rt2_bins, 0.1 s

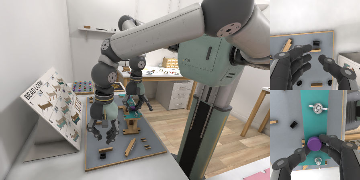R 451 -47 124, 0 0 -100, -99 17 0, 16, tips 0 -18 144, 23 17 146, 0 16 146, -23 89 139. L 631 88 115, 0 -1 -100, 96 -28 0, 14, tips 0 17 145, 23 -15 147, 0 -15 146, -23 -15 146. Camera 720 466 456, -43 -82 -37, -90 43 9

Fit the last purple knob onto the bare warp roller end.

0 128 128 128 128 128 128 225 128 128 128 128 128 128 128 128 128 128 129 128 128 128 128 128 128 128 227 128 128 128 128 128 128 128 128 128 128 128 128
